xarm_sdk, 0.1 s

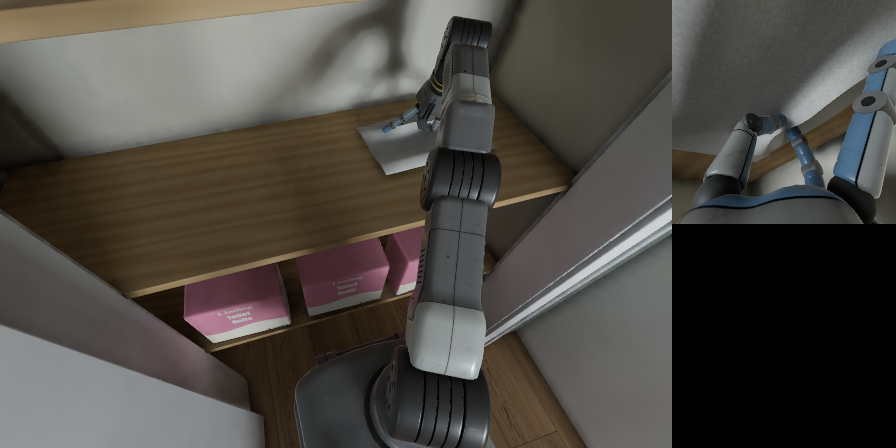R 547 -246 871, 30 -6 -95, 95 1 30, 1, tips 0 -5 121, 99 0 106, 0 10 123, -96 0 108. Camera 11 128 1338, 55 -16 -82, -28 -96 0
arm.set_servo_cartesian([547.0, -245.5, 870.7, 162.6, 3.3, 89.4])
arm.set_gripper_position(9)
arm.move_thumb(0.0, -4.7, 121.5)
arm.move_index(98.7, 0.0, 106.1)
arm.move_middle(0.0, 10.0, 123.0)
arm.move_ring(-95.6, 0.0, 108.2)

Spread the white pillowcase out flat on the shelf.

arm.set_servo_cartesian([547.7, -246.4, 869.6, 162.7, 3.3, 89.5])
arm.set_gripper_position(0)
arm.move_thumb(0.0, -2.5, 120.3)
arm.move_index(99.3, 0.0, 105.4)
arm.move_middle(0.0, -0.3, 117.7)
arm.move_ring(-98.0, 0.0, 106.5)
